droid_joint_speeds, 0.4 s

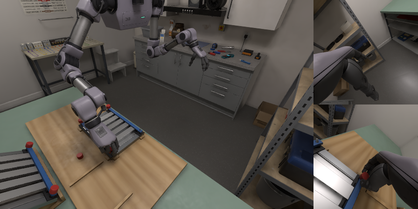R joints -6 41 88 46 -46 -9, 443 -512 68, -1 0 -100, 100 9 -1, 18, tips 14 30 124, 22 63 125, 5 64 125, -11 40 61, -27 38 56. L joints -5 -4 131 -3 -89 -2, 410 260 214, 0 0 -100, -100 0 0, 96, tips 15 12 123, 26 -105 124, 5 -106 125, -16 -106 122, -40 -102 103. Torso joints 655. Base. Camera 870 -701 634, -53 61 -60, 75 66 2

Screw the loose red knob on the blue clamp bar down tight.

[0.14, -0.57, -0.01, -1.88, -0.59, 2.37, 0.96, 0.003, -0.001, 0.001, 0.000, 0.000, 0.000, 0.000, 0.000, 0.000, 0.000, 0.003, -0.008, 0.000, 0.003, -0.007, 0.00, 0.00, 0.00, 0.00, 0.00, 0.00, 0.00, 0.000, 0.000, 0.000, 0.000, 0.000, 0.000, 0.000, 0.000, 0.000, 0.000, 0.000, 0.000, 0.000, 0.000, 0.000, 0.000, 0.000, 0.000, 0.000]
